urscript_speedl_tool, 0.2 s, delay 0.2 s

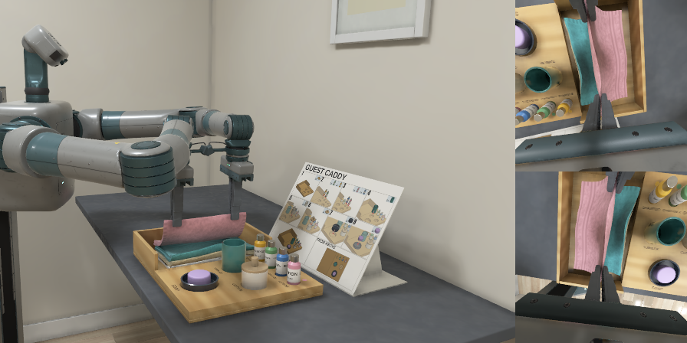R -213 393 1327, -3 100 6, 46 7 -88, 4. L -58 392 1407, -4 100 6, -46 -7 88, 4. Base. Camera 1324, 1 18 98, 100 -3 0

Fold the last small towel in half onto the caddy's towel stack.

speedl(in_tool([-0.002, 0.054, 0.056, 0.09, 0.01, 0.03]), a=5) # right
rq_move(255) # right
speedl(in_tool([-0.002, -0.057, 0.055, -0.09, 0.02, -0.01]), a=5) # left
rq_move(252) # left
set_base([0.000, 0.000, 0.00])
